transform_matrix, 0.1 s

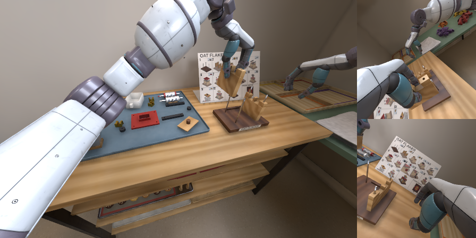R 705 -590 166, 10 4 -99, 99 10 10, 47, tips 21 25 153, 30 91 154, 6 92 154. L 718 -269 250, 0 1 -100, -14 99 1, 12, tips 21 -41 153, 29 -73 155, 4 -73 154. Camera 263 -9 401, 78 -8 -62, -11 -99 0
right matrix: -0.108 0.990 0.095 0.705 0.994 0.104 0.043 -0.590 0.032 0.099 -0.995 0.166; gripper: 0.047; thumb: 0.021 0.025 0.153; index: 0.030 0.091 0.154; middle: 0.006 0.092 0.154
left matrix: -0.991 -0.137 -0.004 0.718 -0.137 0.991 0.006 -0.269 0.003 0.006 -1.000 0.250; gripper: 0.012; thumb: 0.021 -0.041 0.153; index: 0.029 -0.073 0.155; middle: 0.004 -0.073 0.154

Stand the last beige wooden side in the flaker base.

right matrix: -0.108 0.989 0.096 0.705 0.994 0.104 0.043 -0.590 0.033 0.100 -0.994 0.166; gripper: 0.046; thumb: 0.021 0.024 0.153; middle: 0.006 0.091 0.154
left matrix: -0.989 -0.145 0.001 0.717 -0.145 0.989 -0.030 -0.302 0.003 -0.030 -1.000 0.245; gripper: 0.000; thumb: 0.026 -0.074 0.140; index: 0.029 -0.050 0.146; middle: 0.005 -0.062 0.150
